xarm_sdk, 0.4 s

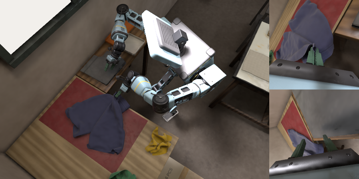R 472 -320 116, 61 9 -79, -78 -12 -62, 60. L 537 -102 88, 72 -3 -69, -59 -54 -59, 3. Base. Camera 755 440 1364, -25 -36 -90, -82 58 0
right.set_servo_cartesian([472.1, -319.9, 116.3, -142.0, -0.1, -81.1])
right.set_gripper_position(463)
left.set_servo_cartesian([537.2, -101.8, 87.9, -139.5, -24.1, -66.7])
left.set_gripper_position(25)
base.move(0.0, 0.0, 0.0)

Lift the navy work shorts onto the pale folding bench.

right.set_servo_cartesian([472.0, -320.2, 116.7, -141.7, -0.2, -80.8])
left.set_servo_cartesian([535.3, -124.7, 57.2, -134.5, -14.2, -78.5])
left.set_gripper_position(13)
base.move(-0.1, -0.1, 0.0)
